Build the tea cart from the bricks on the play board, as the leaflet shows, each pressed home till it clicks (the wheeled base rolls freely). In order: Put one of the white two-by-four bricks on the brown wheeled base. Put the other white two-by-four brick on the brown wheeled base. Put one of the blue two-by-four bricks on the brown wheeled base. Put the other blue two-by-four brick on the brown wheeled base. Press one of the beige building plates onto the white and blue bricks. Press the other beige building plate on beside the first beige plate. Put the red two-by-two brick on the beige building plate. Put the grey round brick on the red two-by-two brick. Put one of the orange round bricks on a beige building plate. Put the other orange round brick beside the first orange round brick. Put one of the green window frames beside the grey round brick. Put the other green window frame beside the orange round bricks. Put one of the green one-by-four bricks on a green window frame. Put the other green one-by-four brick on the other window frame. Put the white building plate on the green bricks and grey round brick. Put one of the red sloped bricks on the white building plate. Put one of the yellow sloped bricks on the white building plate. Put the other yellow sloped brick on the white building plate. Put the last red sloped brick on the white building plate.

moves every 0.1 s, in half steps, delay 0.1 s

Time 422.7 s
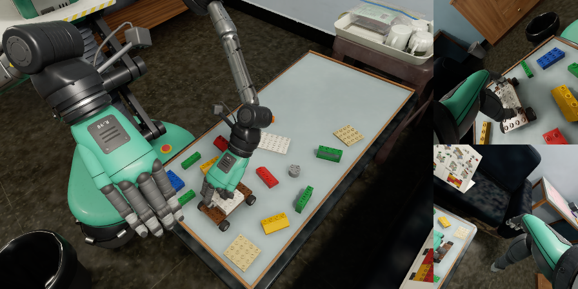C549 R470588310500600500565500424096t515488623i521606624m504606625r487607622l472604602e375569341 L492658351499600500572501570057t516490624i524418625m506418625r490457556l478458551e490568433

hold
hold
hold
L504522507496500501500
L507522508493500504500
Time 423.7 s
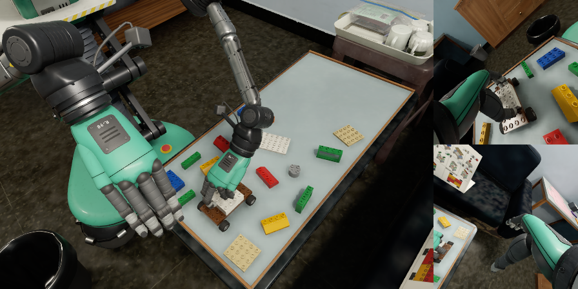C549 R470588310500600500565500424096t515488623i521606624m504606625r487607622l472604602e375569341 L492659351498600497572504569057t516490624i524418625m506418625r490457556l478458551e489568433

L501520504512498490500
hold
L504518505501500497500
L504518507499500503500
L505518509499498503500
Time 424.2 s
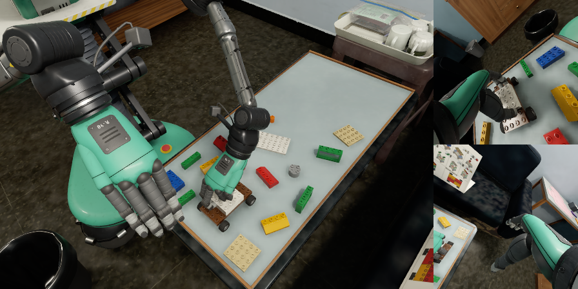C549 R470588310500600500565500424096t515488623i521606624m504606625r487607622l472604602e375569341 L491659351502600501572498569057t516491624i524419625m506419624r490457556l478458551e490568433

L504518507500498500500
L504518505502500499500
hold
hold
hold
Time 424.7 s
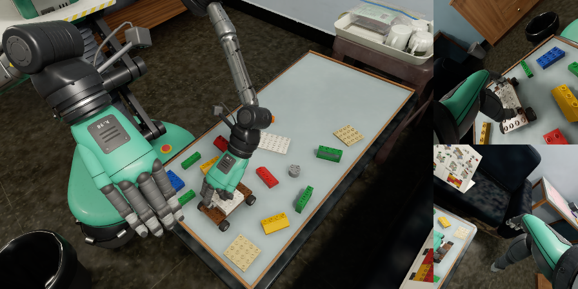C549 R470588310500600500565500424096t515488623i521606624m504606625r487607622l472604602e375569341 L491659351500600499572501569057t516491624i524419625m506419625r490457556l478458551e489568433

hold
L502512506
L502506506t501466494i499517498m500515497
L499504504t500488499i500506499m500505499
Lt500501500i500499500m500499500
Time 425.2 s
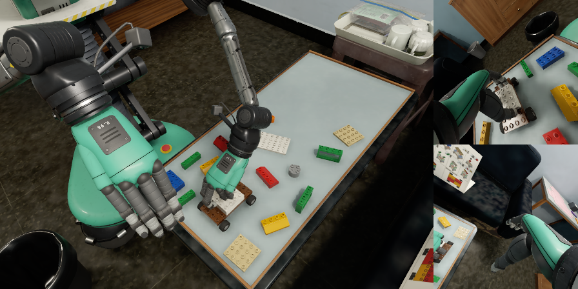C549 R471588310500600500565500424096t515488623i521606624m504606625r487607622l472604602e375569341 L492659352500600500572500569057t516491624i524419625m506419625r490457556l478458551e490568434

Lt500501500
Lt500501500i500498500m500498500
Lt501501500i500498500m500498500
Lt501504499i500494500m500494500r500501501l500501501
Lt500508499i500490500m500490500r500501502
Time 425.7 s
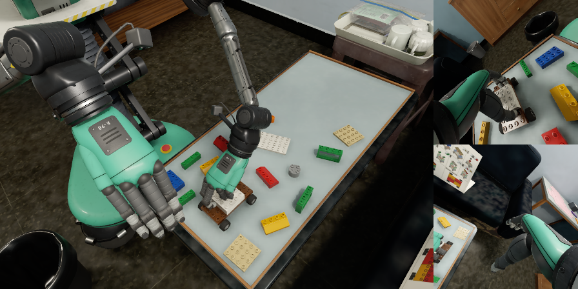C549 R471588310500600500565500424096t515488623i521606624m504606625r487607622l472604602e375569341 L491659352500600500572500569063t516494624i524416625m506416625r490457556l478458551e490568434

Lt499507500i500490500m500489500r500502506l501502505
Lt499503500i500495500r500501504l500501504
Lm500497500r500503504l501501506
Lt500498500m500501500r500502503
Lr500501503l501501503
